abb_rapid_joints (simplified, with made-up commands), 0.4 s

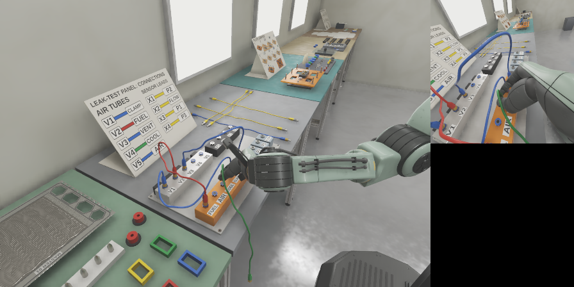R joints -48 32 67 -52 -98 145, 650 333 944, 69 7 -72, 2 -100 -7, 0, tips 16 44 148, 22 69 150, 8 54 76, -13 52 67. Torso joints 692. Base. Camera 374 808 1410, 45 -70 -55, -85 -53 -2
MoveAbsJ [-48.1,32.4,67.3,-52.4,-97.9,145.0], v10, fine, tool0;
g_MoveTo 0.0;
Set_thumb [16.1,44.5,147.9];
Set_index [21.5,69.3,150.0];
Set_middle [8.1,54.3,76.2];
Set_ring [-13.5,52.2,67.0];
Set_torso [692.4];
Set_base [0.0,0.0,0.0];

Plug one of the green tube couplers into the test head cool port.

MoveAbsJ [-48.1,32.5,67.2,-52.5,-97.9,145.0], v10, fine, tool0;
Set_thumb [22.4,71.0,137.3];
Set_index [26.9,42.6,138.1];
Set_middle [8.0,53.8,76.4];
Set_ring [-13.5,52.2,66.9];
Set_base [0.1,0.0,0.0];
